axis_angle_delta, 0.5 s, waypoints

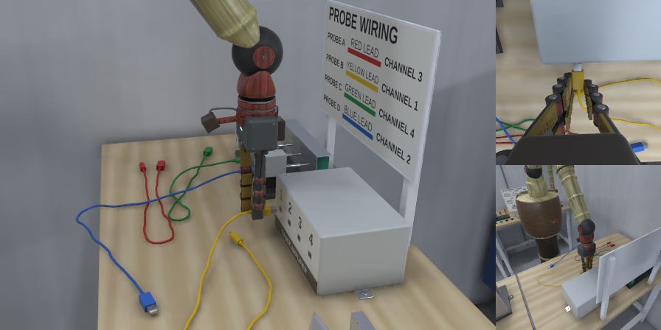R 713 -154 68, 0 0 -100, -22 -98 0, 17. Camera 324 -892 515, 41 82 -40, 89 -45 0

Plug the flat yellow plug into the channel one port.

position: 1.2 -0.2 0.0; gripper: 0.0
